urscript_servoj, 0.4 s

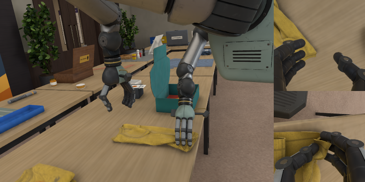R joints 75 39 -124 122 -25 -8 47, 274 -10 29, -20 58 -79, -26 75 61, 10, tips 0 -9 142, 23 10 145, 0 18 147, -23 11 145. L joints 112 31 -115 117 -70 11 63, 462 136 214, 0 0 -100, 36 93 0, 53, tips 0 36 145, 23 -34 146, 0 -34 146, -23 -35 146. Torso joints 774. Base. Camera -31 655 480, 58 -76 -30, -80 -59 -9
servoj([1.3108, 0.6801, -2.1694, 2.1308, -0.4291, -0.1473, 0.8118]) # right
rq_move(235) # right
set_thumb([0.000, -0.009, 0.142]) # right
set_index([0.023, 0.010, 0.145]) # right
set_middle([0.000, 0.018, 0.147]) # right
set_ring([-0.023, 0.011, 0.145]) # right
servoj([1.9567, 0.5438, -2.0086, 2.0386, -1.2143, 0.1858, 1.0925]) # left
rq_move(148) # left
set_thumb([0.000, 0.036, 0.145]) # left
set_index([0.023, -0.034, 0.146]) # left
set_middle([0.000, -0.034, 0.146]) # left
set_ring([-0.023, -0.035, 0.146]) # left
set_torso([0.774])
set_base([0.000, 0.000, 0.0000])

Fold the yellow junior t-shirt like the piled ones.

servoj([1.3186, 0.6858, -2.1663, 2.1416, -0.4362, -0.1470, 0.8188]) # right
rq_move(154) # right
set_thumb([0.000, -0.037, 0.145]) # right
set_index([0.023, 0.031, 0.146]) # right
set_middle([0.000, 0.031, 0.147]) # right
set_ring([-0.023, 0.031, 0.146]) # right
servoj([1.9565, 0.5432, -2.0087, 2.0371, -1.2142, 0.1863, 1.0917]) # left
rq_move(147) # left
set_thumb([0.000, 0.037, 0.145]) # left
set_middle([0.000, -0.035, 0.146]) # left
set_base([0.000, 0.000, -0.0001])
